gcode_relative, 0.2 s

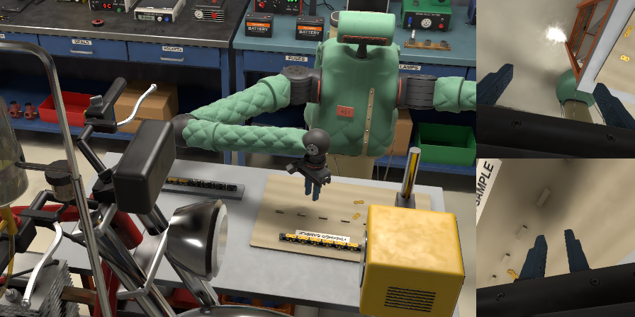R 648 -158 72, 0 0 -100, -73 -68 0, 25. L 647 427 278, 0 0 -100, 0 -100 0, 110. Base. Camera 2142 -201 1342, -79 -11 -60, -12 99 -1

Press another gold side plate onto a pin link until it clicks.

T1 G91 G1 X5.6 Y40.6 Z-0.2 A0.0 B-0.2 C4.2 S25.4
